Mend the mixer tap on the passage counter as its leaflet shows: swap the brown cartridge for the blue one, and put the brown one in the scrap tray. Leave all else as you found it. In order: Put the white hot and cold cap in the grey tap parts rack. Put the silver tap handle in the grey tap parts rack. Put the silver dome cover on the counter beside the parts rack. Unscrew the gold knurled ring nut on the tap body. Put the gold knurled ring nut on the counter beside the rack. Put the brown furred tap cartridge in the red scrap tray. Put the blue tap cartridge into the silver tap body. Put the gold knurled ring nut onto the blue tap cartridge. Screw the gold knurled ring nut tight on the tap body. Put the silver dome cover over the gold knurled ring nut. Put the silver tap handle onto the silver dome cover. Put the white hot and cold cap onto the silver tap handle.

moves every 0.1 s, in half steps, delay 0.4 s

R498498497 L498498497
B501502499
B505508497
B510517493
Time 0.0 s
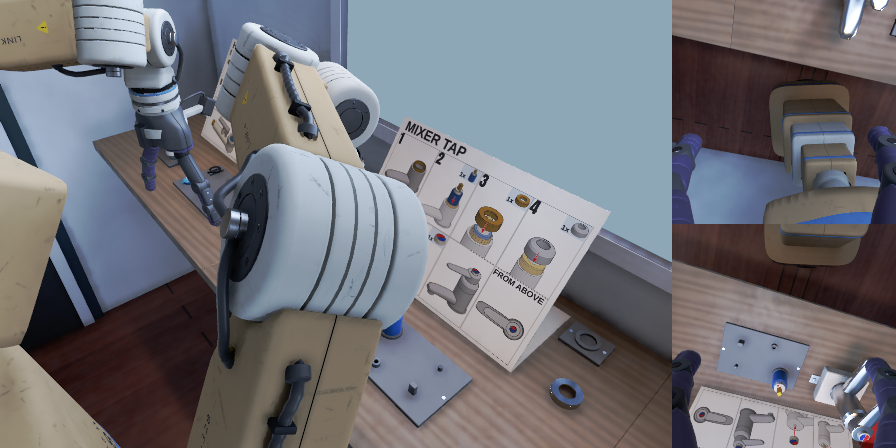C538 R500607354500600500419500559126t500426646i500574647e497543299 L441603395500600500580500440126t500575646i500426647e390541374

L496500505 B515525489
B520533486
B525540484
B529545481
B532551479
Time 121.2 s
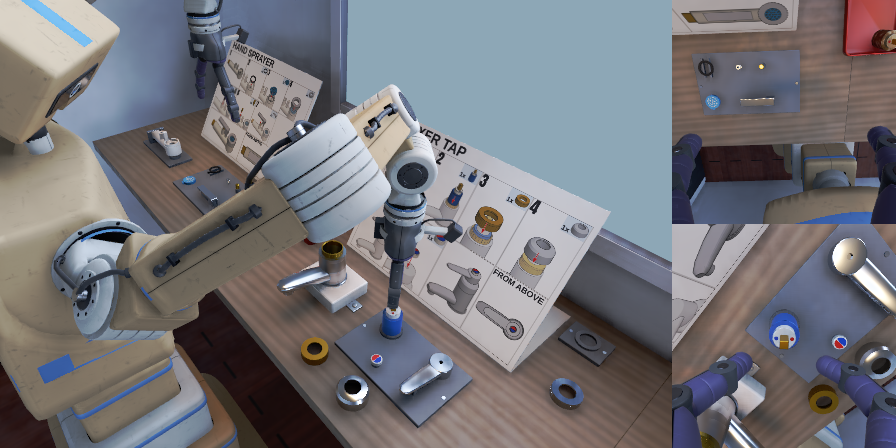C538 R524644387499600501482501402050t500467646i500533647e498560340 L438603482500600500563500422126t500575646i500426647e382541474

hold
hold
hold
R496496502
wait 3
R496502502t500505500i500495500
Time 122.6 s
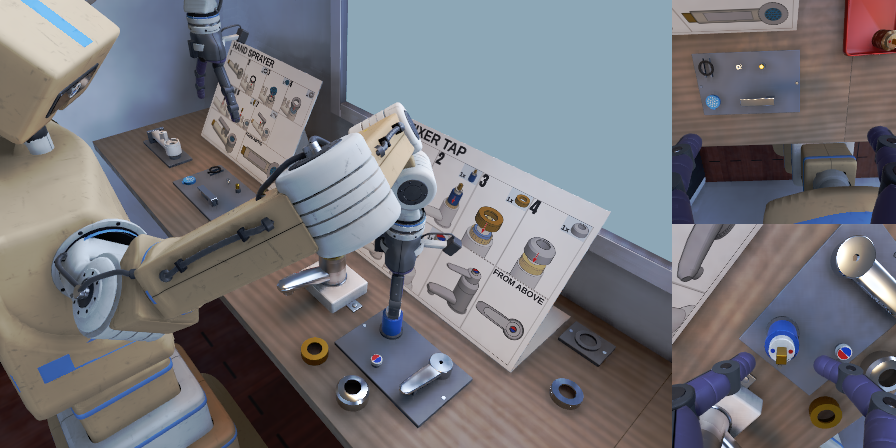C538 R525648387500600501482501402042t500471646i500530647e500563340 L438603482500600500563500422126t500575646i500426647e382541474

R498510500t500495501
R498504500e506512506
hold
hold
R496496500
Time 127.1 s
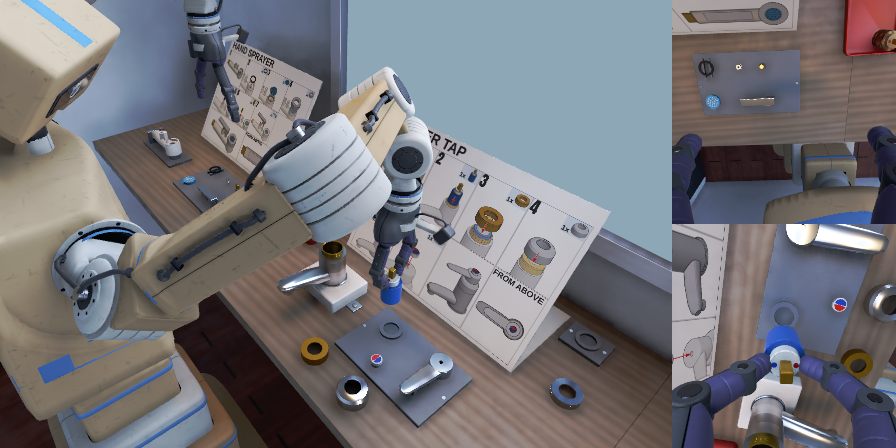C538 R523635389500600501431500428020t500483645i500519646e496557341 L438603482500600500563500422126t500575646i500426647e382541474

R481486519500536500500e491488518
R479488519500534500500
R479488519500534500500i500473487
R479488519500536500500e493494518
R481486519500536500500
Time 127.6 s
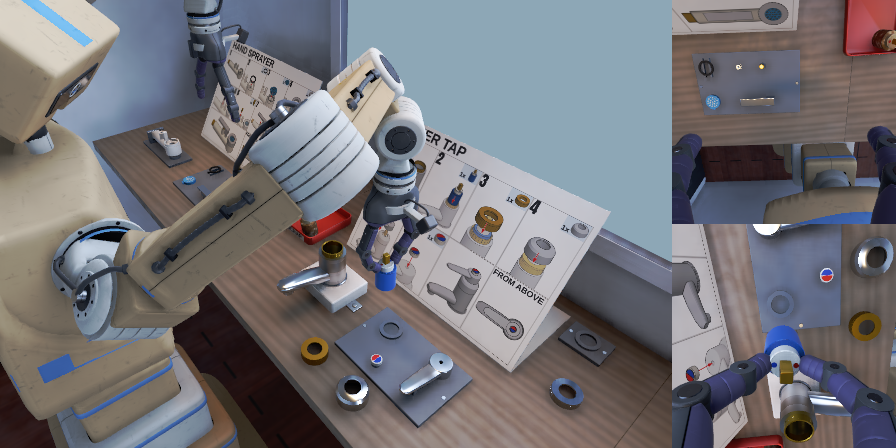C538 R519631393500600501411500454020t500483645i500519646e493554344 L438603482500600500563500422126t500575646i500426647e382541474

R481486519500534500500e489490520
R479486519500536500500
R479486519500536500500
R477490519500536500500e495496518
R477492519500536502500
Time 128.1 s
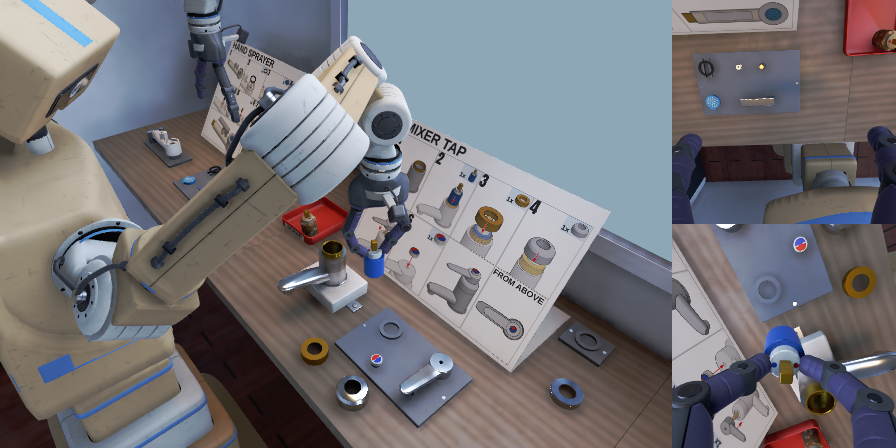C538 R515628398500600500401500485020t500483645i500519646e491552348 L438603482500600500563500422126t500575646i500426647e382541474

R477494521502534502500e495496516
R477498521502534502500
R477498521502534502500
R477500523502536502500
R479500523502536502500e499502518
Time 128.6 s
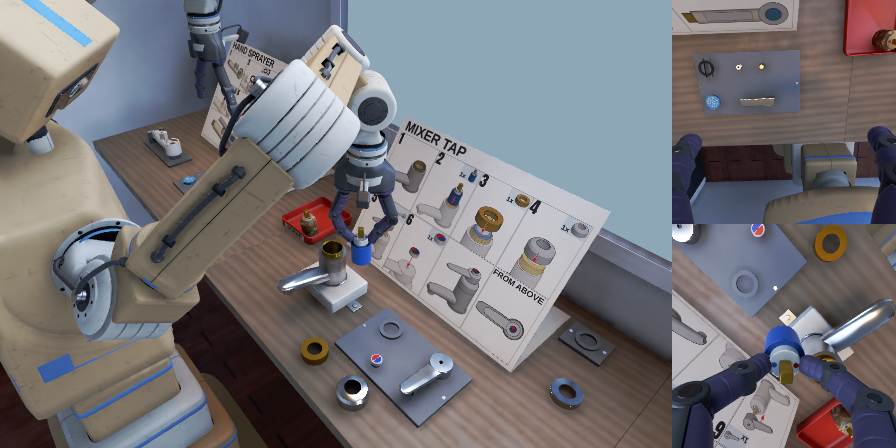C538 R510626403500600501402499519020t500483645i500519646e489550351 L438603482500600500563500422126t500575646i500426647e382541474

R479498523502534502500
R479498523502536502500e495498516
R477500521502536504500
R477500521502536504500
R477502521502534502500
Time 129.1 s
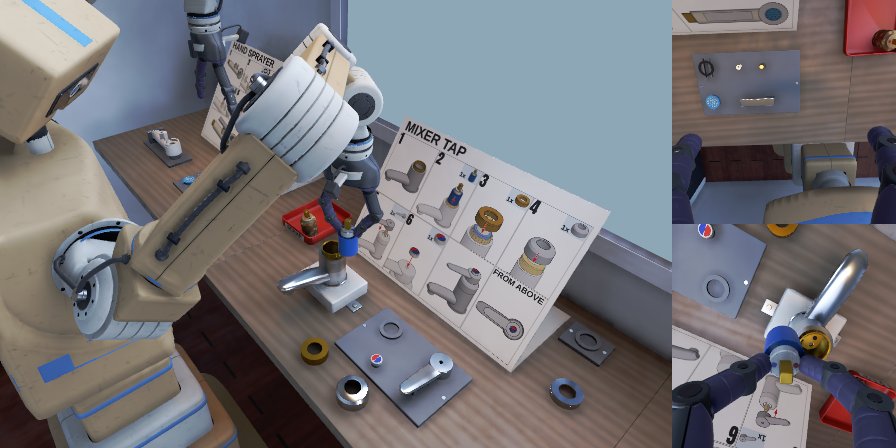C538 R504627410499600502413498550020t500483645i500519646e489551355 L438603482500600500563500422126t500575646i500426647e382541474

R483506517502524500500
R486508510502514502500
hold
hold
R496498498
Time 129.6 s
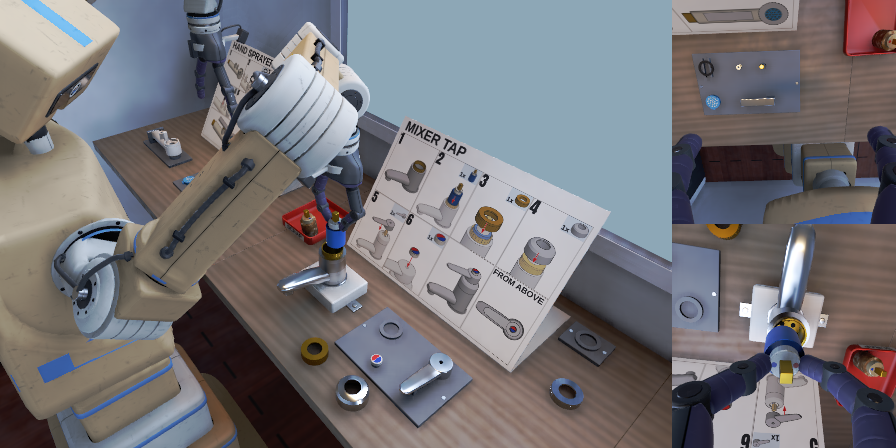C538 R499628415498600504432495573019t500483645i500519646e490552358 L438603482500600500563500422126t500575646i500426647e382541474

hold
hold
R498498500
R498500500
R498504500500502498500
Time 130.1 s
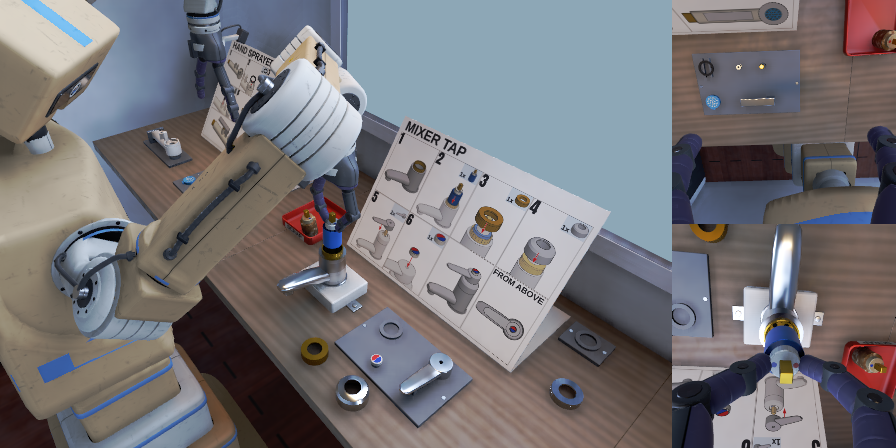C538 R499629416497600505434494575019t500483645i500519646e490553357 L438603482500600500563500422126t500575646i500426647e382541474

R496504500
R496504500
R496504498
R498504498
Rt500514495i500472486
R498500500
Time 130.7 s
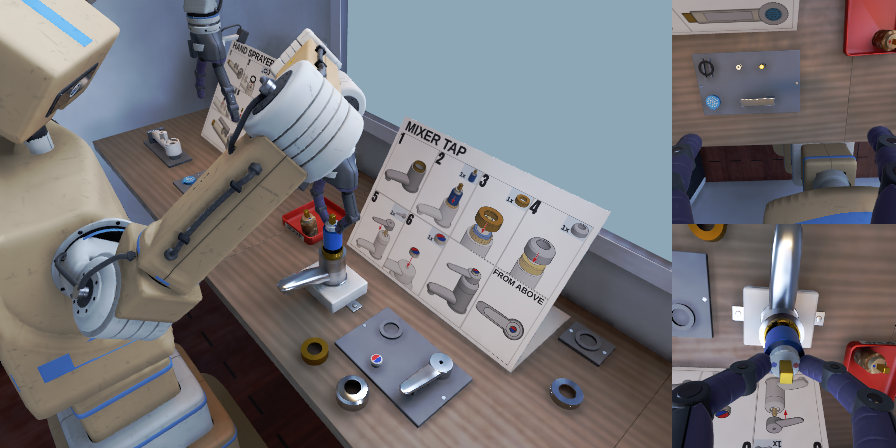C538 R499630416498600505434495575019t500483645i500519646e491553358 L438603482500600500563500422126t500575646i500426647e382541474

hold
hold
hold
R496496500
hold
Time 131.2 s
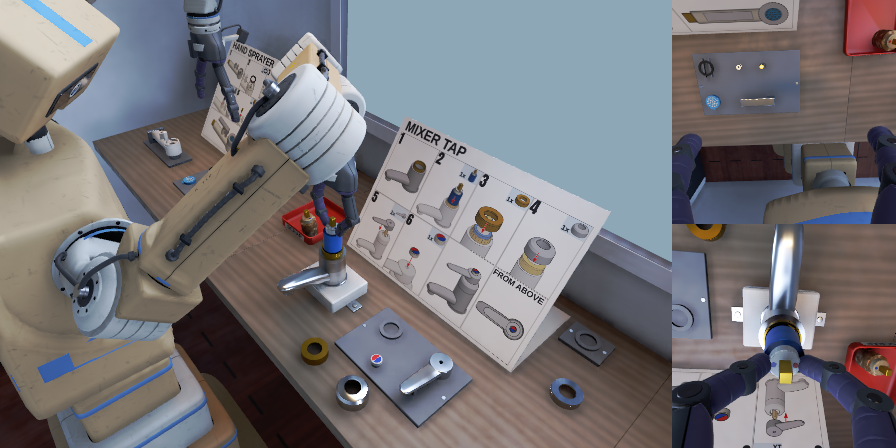C538 R499631416498600505434495575020t500482646i500518646e491554358 L438603482500600500563500422126t500575646i500426647e382541474

R496498500
R496502500
R498504500
R498504498
R498506498
R496508500
R498510500
R498510498
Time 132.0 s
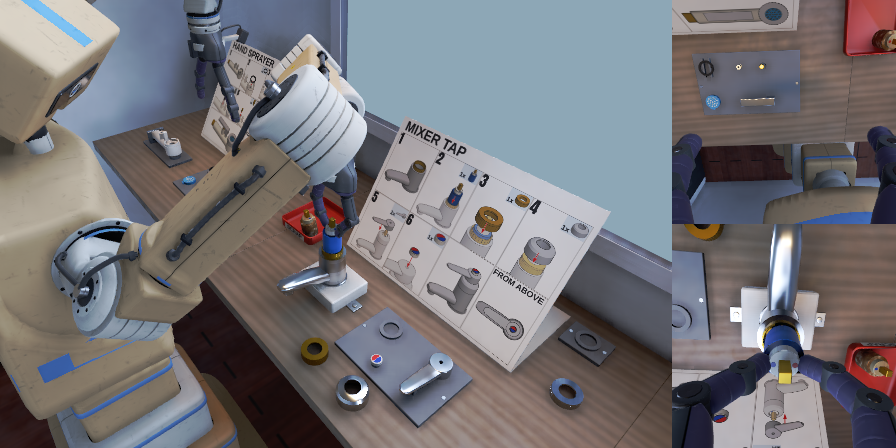C538 R499632416498600505434495575020t500482646i500518646e492554358 L438603482500600500563500422126t500575646i500426647e382541474

R498510498
R496510500
R496510500
R496508500
hold
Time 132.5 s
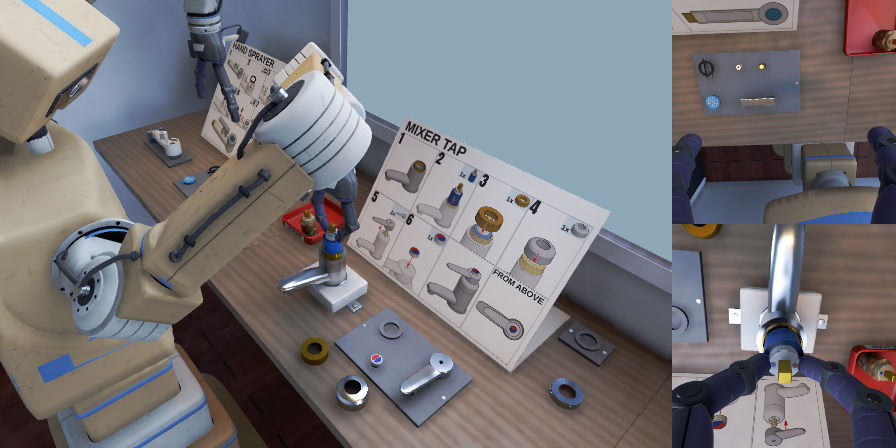C538 R499635416498600505434495575020t500482646i500518646e493556358 L438603482500600500563500422126t500575646i500426647e382541474

R498498500
hold
hold
R496500500
R496504500
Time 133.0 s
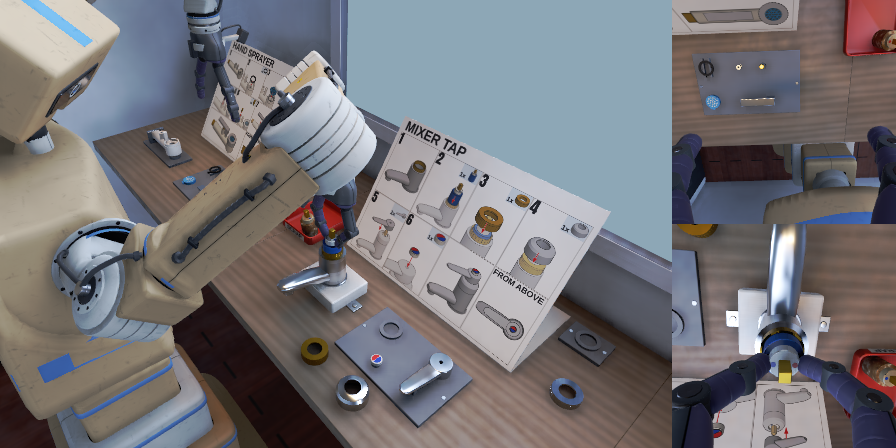C538 R499638416498600505434495575020t500482646i500518646e494557358 L438603482500600500563500422126t500575646i500426647e382541474

R496506500
R498506498
R496504498
R496504498
hold
R498502500
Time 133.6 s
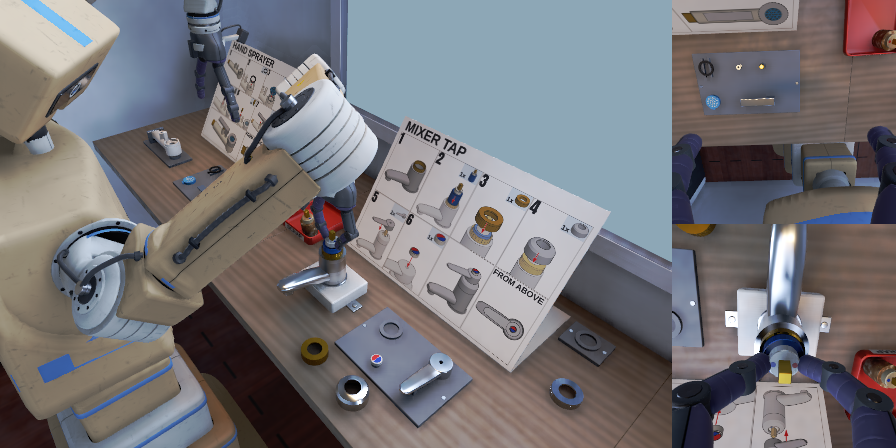C538 R499640416498600505434495575020t500482646i500518646e495558358 L438603482500600500563500422126t500575646i500426647e382541474

hold
R496502500
hold
hold
hold
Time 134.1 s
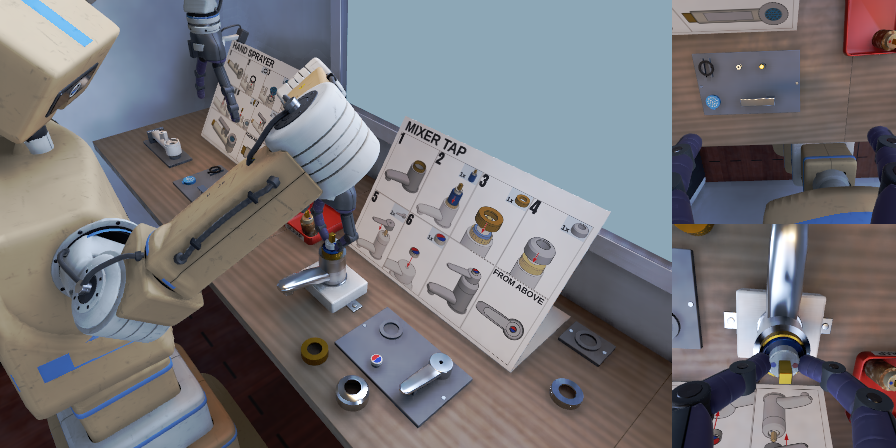C538 R498641416498600505434495575019t500482646i500518646e495559358 L438603482500600500563500422126t500575646i500426647e382541474

Rt500507498i500485494
R498500498t500501500i500499500
R498498498t500498500i500502500
R496496498t500495500i500504500
Rt500489500i500511500
Rt500477500i500520500
Rt500483500i500517500
Ri500510500
R498498500t500499500
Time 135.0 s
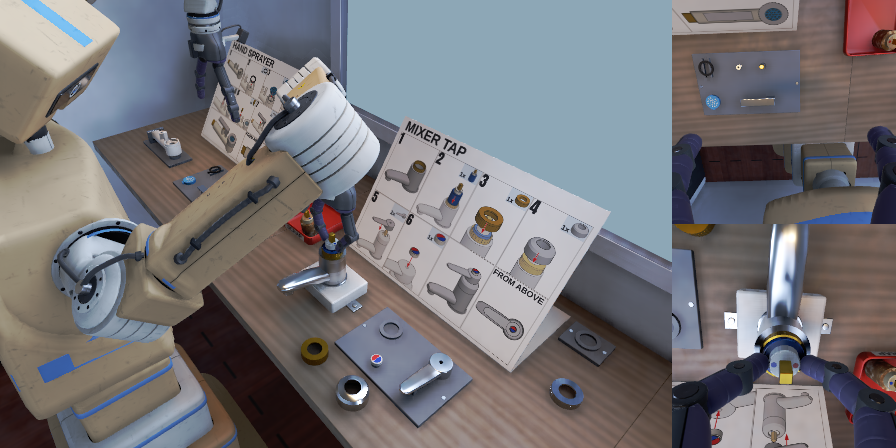C538 R498640416498600505434495575030t500477646i500523647e495558358 L438603482500600500563500422126t500575646i500426647e382541474

R498494500498500500500i500501500
R498482500498496498500
R498466500496490498500
R498450498494482496500
R498444494494476494500e461462515
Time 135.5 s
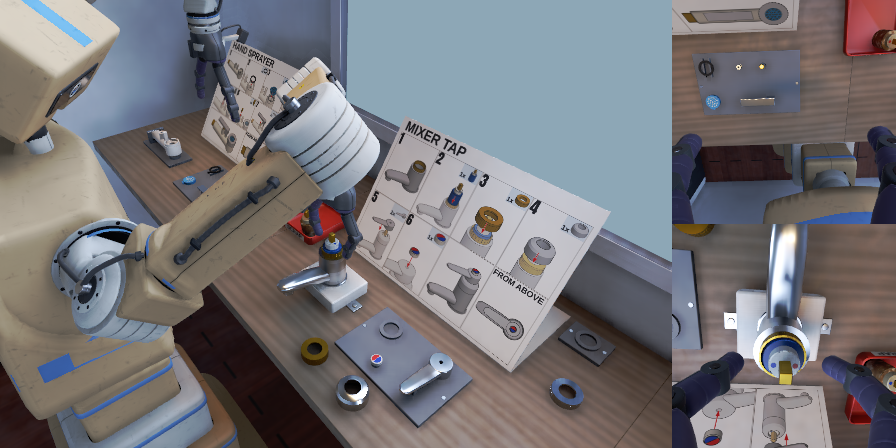C538 R498640416498600505434495575061t500460646i500538647e495558358 L438603482500600500563500422126t500575646i500426647e382541474

R497460486496470496500
R499478476498466498500
R499494470498464500500
R499500468500464500500
R499500466500462500500
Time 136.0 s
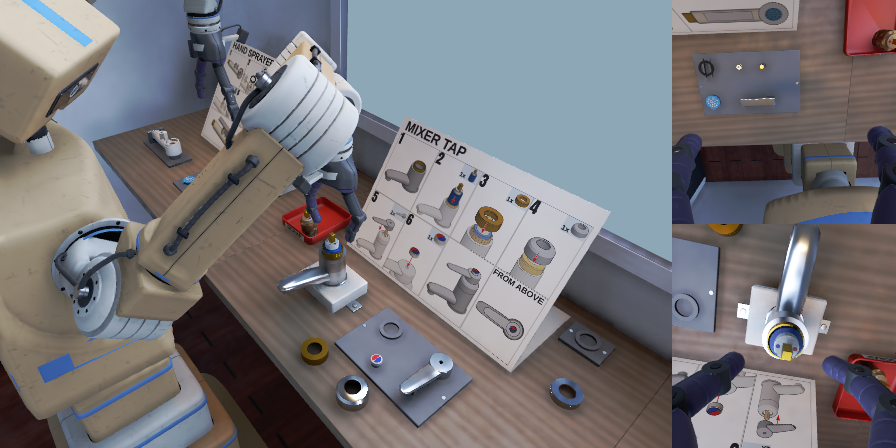C538 R499630415500600501422500562061t500461646i500539647e488551359 L438603482500600500563500422126t500575646i500426647e382541474

R499502466500462500500
R499502466498462500500
R499502466498464500500
R499502466500464500500
R499500466500464500500
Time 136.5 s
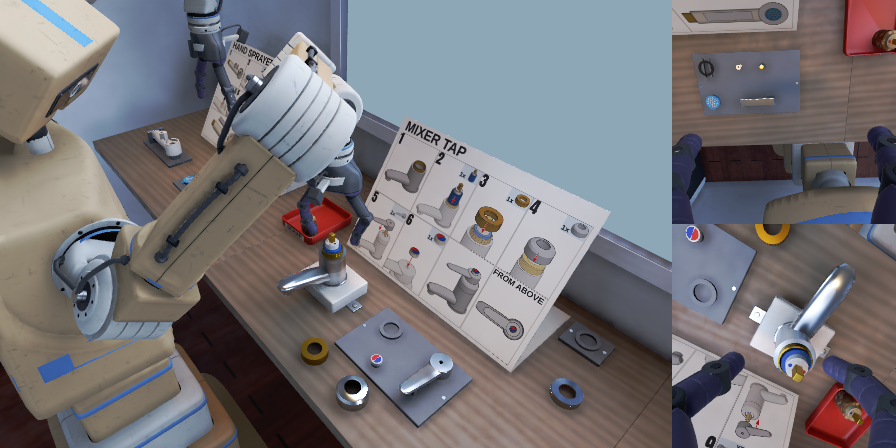C538 R499630406500600501405500532061t500461646i500539647e489550351 L438603482500600500563500422126t500575646i500426647e382541474

R499500466500462500500e495496474
R499500466500462500500
R499500466500464500500
R497502468498464498500
R493508472498464498500
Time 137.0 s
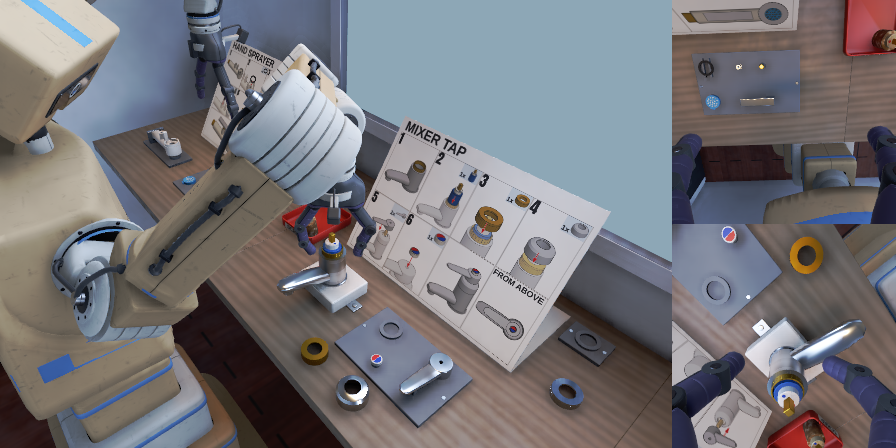C538 R499631397500600501400500498061t500461646i500539647e489550342 L438603482500600500563500422126t500575646i500426647e382541474

R489514476500464500500e517520481
R485516479500464500500
R485516479500464500500
R485514479500462500500
R485516481500462500500
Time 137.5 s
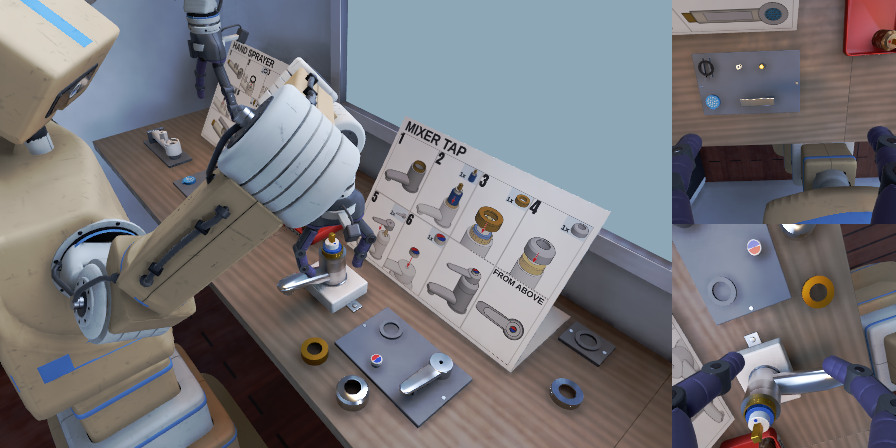C538 R499633389500600501406500465061t500461646i500539647e490552335 L438603482500600500563500422126t500575646i500426647e382541474

R485516481498464500500
R485516481498464500500
R485516481500462500500
R485516481500464500500e515524483
R485516479500464500500
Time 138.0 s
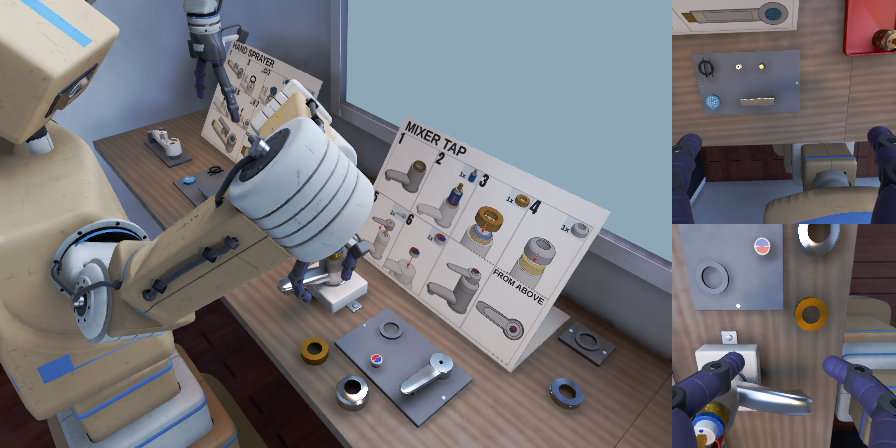C538 R495638384500600501424500435061t500461646i500539647e492555330 L438603482500600500563500422126t500575646i500426647e382541474

R485518481500464500500
R485520483500464500500
R488526486500464500500
R490542490500466500500
R494554494500470500500
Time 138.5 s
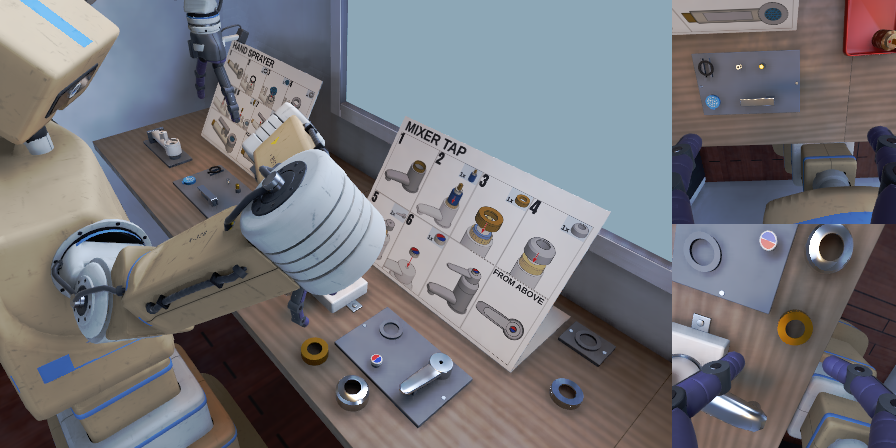C538 R492644378500600501450500413061t500461646i500539647e494560325 L438603482500600500563500422126t500575646i500426647e382541474

R496548498500476500500
R496532498500484500500
R496514500500492498500
R496502500
hold
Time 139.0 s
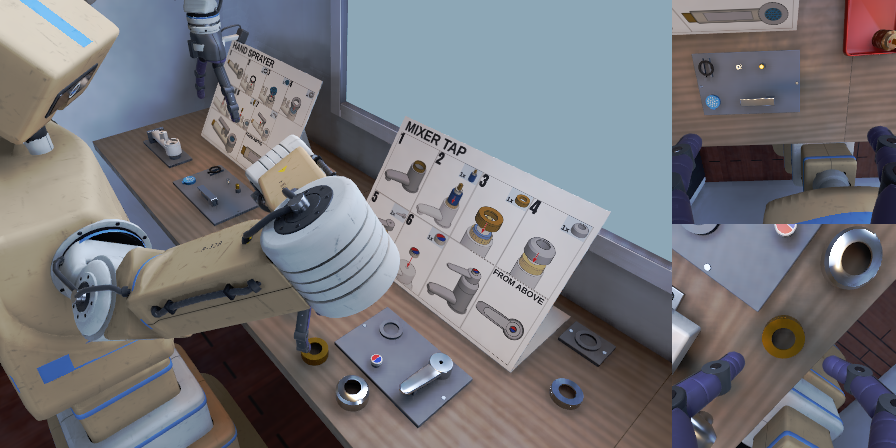C538 R491655376499600500478500403061t500461646i500539647e499566326 L438603482500600500563500422126t500575646i500426647e382541474

hold
R498502500
R498508500
R498512500e504504506
R498516500
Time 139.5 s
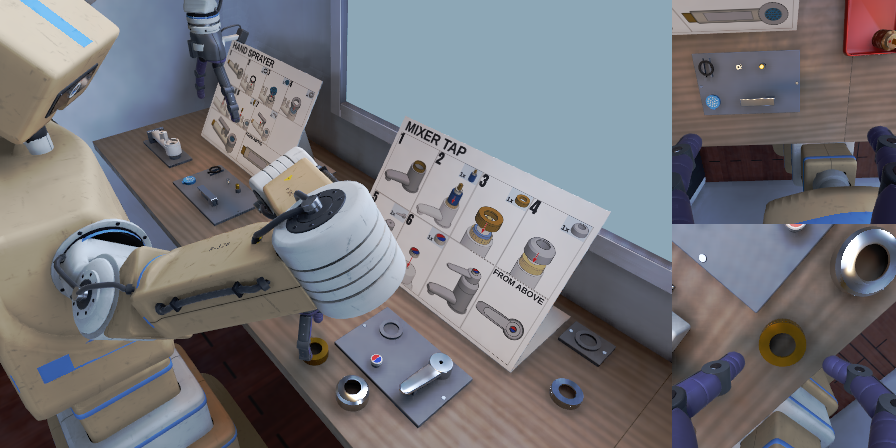C538 R490657376500600500481500402061t500461646i500539647e500567326 L438603482500600500563500422126t500575646i500426647e382541474

R500518502
R500518502
R498520502
R498520500
R498514500e512520504
